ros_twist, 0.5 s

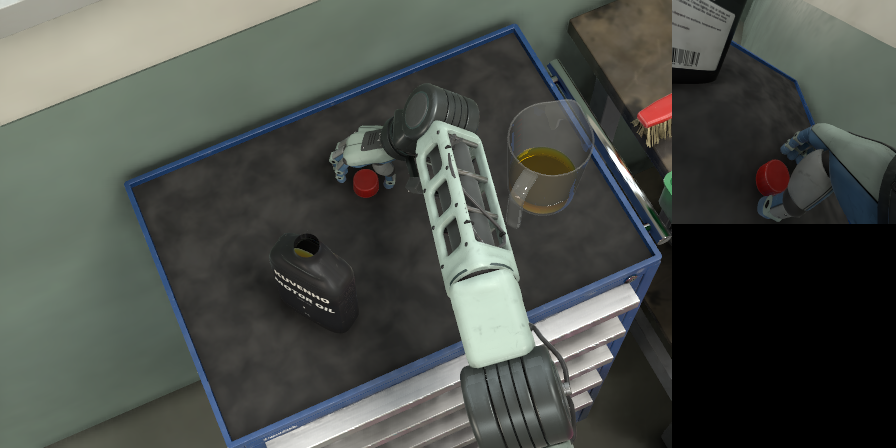R 299 -767 31, 1 0 -100, 80 -60 1, 57, tips 13 7 105, 17 76 106, 4 77 105, -11 77 102, -24 78 91. Camera 560 -18 1521, -11 -42 -90, -92 40 -7

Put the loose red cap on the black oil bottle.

twist: {linear: {x: -0.001, y: 0.000, z: -0.021}, angular: {x: 0.00, y: 0.00, z: 0.00}}
gripper: {position: 0.062}
thumb: {thumb_x: 0.000, thumb_y: -0.002, thumb_z: 0.000}
index: {index_x: 0.001, index_y: -0.003, index_z: 0.000}
middle: {middle_x: 0.000, middle_y: 0.000, middle_z: 0.000}
ring: {ring_x: 0.000, ring_y: 0.000, ring_z: 0.000}
little: {little_x: 0.000, little_y: 0.000, little_z: 0.000}
